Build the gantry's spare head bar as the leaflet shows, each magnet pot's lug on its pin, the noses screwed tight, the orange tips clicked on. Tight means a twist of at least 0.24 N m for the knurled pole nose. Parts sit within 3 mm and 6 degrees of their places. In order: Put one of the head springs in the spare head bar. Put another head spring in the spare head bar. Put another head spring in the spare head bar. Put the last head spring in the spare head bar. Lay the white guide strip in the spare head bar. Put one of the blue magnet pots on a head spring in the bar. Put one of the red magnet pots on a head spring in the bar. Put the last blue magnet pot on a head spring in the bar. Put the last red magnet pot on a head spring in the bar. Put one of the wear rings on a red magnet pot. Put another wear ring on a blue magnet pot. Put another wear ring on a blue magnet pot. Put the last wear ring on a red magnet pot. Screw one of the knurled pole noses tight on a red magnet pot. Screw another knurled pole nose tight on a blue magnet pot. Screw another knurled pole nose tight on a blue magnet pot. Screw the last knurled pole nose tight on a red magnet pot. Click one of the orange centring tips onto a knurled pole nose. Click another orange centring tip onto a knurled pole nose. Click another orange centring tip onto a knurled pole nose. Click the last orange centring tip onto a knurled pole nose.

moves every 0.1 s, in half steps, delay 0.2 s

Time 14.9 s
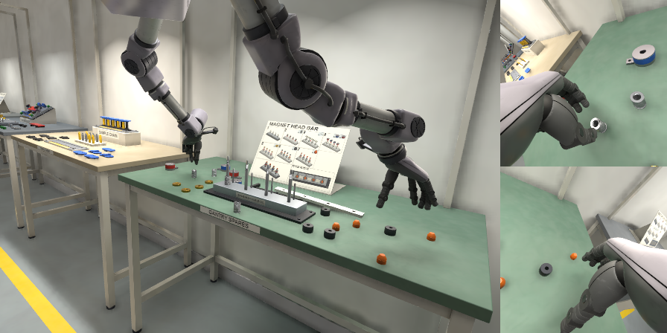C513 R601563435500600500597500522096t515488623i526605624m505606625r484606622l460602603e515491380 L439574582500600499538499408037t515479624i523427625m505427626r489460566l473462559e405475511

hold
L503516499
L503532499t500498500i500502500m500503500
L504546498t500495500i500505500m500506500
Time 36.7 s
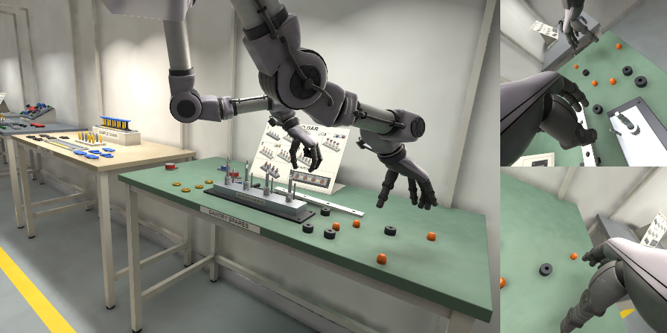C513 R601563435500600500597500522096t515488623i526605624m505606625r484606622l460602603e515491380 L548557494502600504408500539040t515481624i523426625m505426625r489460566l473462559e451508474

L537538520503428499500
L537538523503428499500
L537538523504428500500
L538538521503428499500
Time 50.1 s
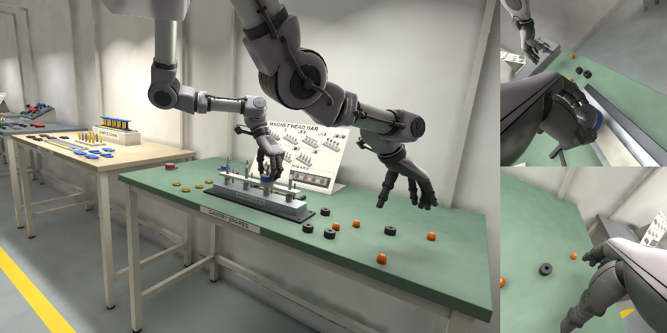C513 R601563435500600500597500522096t515488623i526605624m505606625r484606622l460602603e515491380 L517566499500600500438500579042t514481624i523424625m505425625r488457556l472460552e430499495

Lt500499500i500499500m500499500
Lt500502500i500497500m500497500
Lt500507500i501493500m500493500r500501503l500501502
L500496500t500509500m500493500r500501505l500501504
L500476500t500505500i500496500m500496500r500501505l500501505
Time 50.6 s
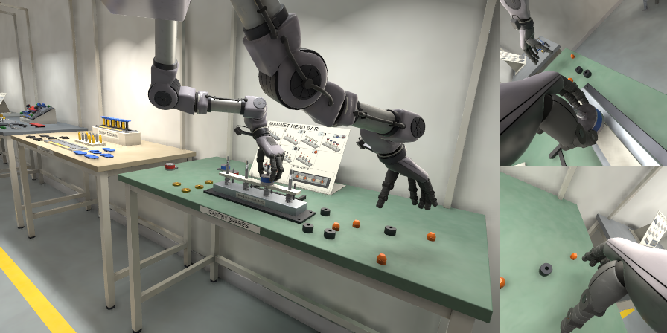C513 R601563435500600500597500522096t515488623i526605624m505606625r484606622l460602603e515491380 L517566499500600500438500579049t515485624i523420625m505421625r488457557l472461552e430499495

L499450502i500501500m500499500r500501505l500501505
L499416502t500499500i500501500m500501500r500501504l500501504
L500392500r500502504
L502386501
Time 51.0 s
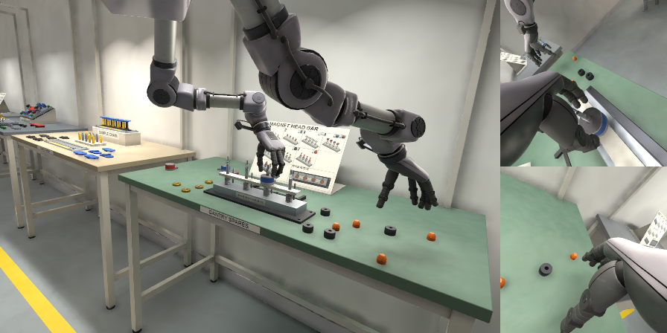C513 R601563435500600500597500522096t515488623i526605624m505606625r484606622l460602603e515491380 L517556499500600501438500579057t515490624i524418625m505417625r489459564l473462558e427495500

L500396500
L500422500
L498450499
L499478497
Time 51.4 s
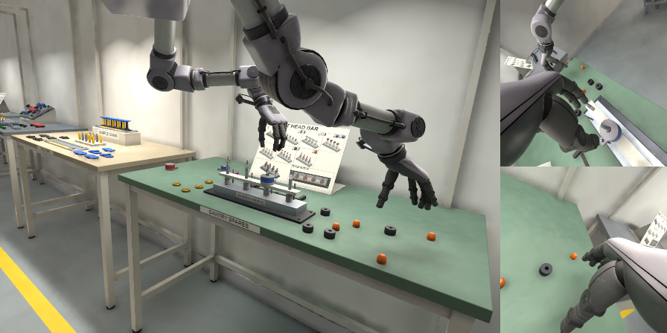C513 R601563435500600500597500522096t515488623i526605624m505606625r484606622l460602603e515491380 L517536499500600501438499579056t515489624i524418625m505417625r489460566l473462559e424481516

hold
L500500500
hold
hold
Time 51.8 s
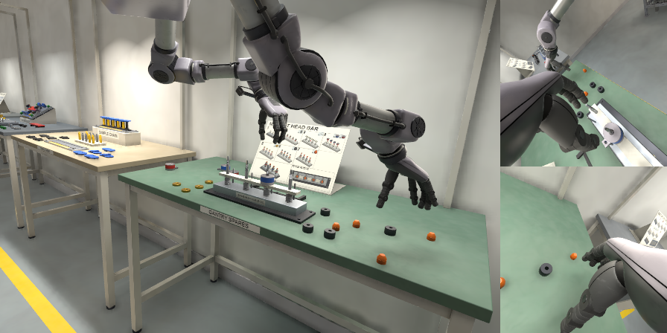C513 R601563435500600500597500522096t515488623i526605624m505606625r484606622l460602603e515491380 L517533499500600500438500579056t515489624i524418625m505417625r489460566l473462559e423478518

hold
B496504495
B489511487
B481520476
B474529467
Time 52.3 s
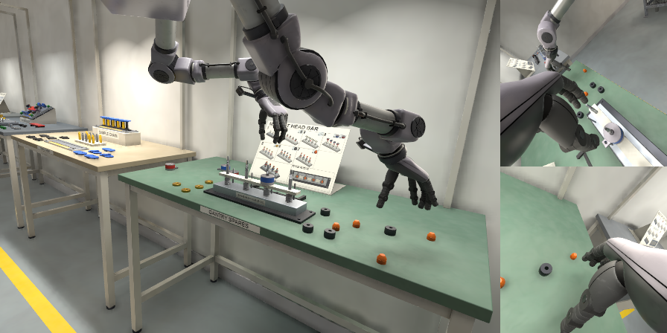C513 R601563434500600500598500521096t515488623i526605624m505606625r484606622l460602603e513491380 L517533499500600500439500579056t515489624i524418625m505417625r489460566l473462559e423478520

B467536459
L499500502 B462542453
B459546448
B456550444
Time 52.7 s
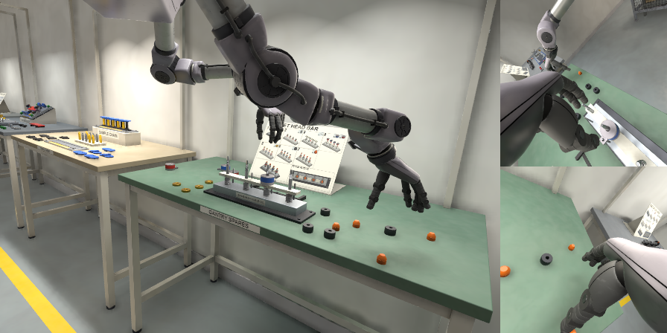C513 R589563429500600500599500512096t515488623i526605624m505606625r484606622l460602603e495491384 L513533502500600500447500585056t515489624i524418625m505417625r489460566l473462559e422478533

B454553441
B454553440
B454552441
B456550443
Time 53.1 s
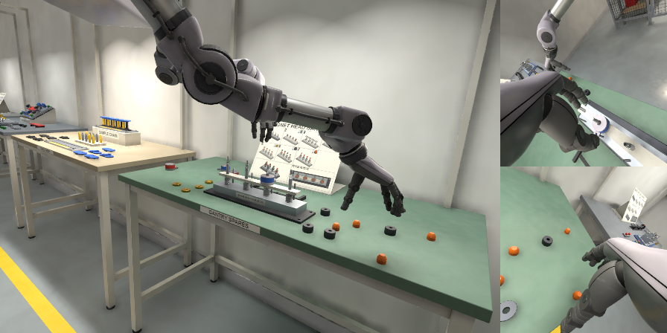C513 R570563423500600500600500495096t515488623i526605624m505606625r484606622l460602603e470491394 L506533507500600501462499592056t515489624i524418625m505417625r489460566l473462559e422478553

B459546447
B463542452
B467536459
B472530465
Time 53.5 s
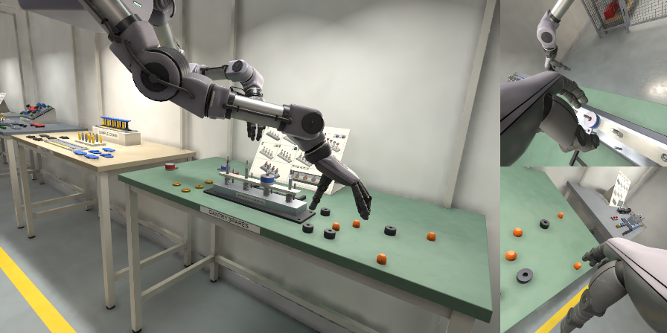C513 R551563420500600500598500479096t515488623i526605624m505606625r484606622l460602603e448491407 L501533513500600501477499597056t515489624i524418625m505417625r489460566l473462559e426478571

B479522474
B487514483
B495506493
hold
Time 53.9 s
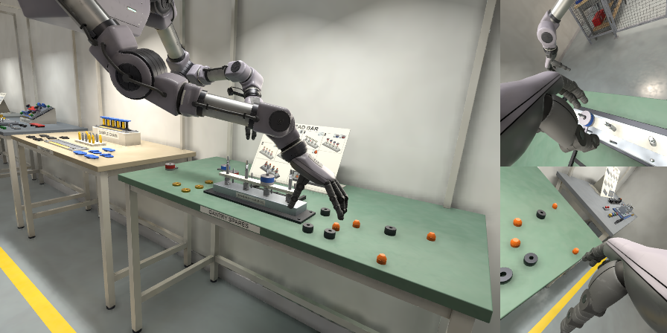C513 R540563419500600500596500470096t515488623i526605624m505606625r484606622l460602603e438491415 L499533517500600500486500599056t515489624i524418625m505417625r489460566l473462559e428478581

hold
hold
hold
hold
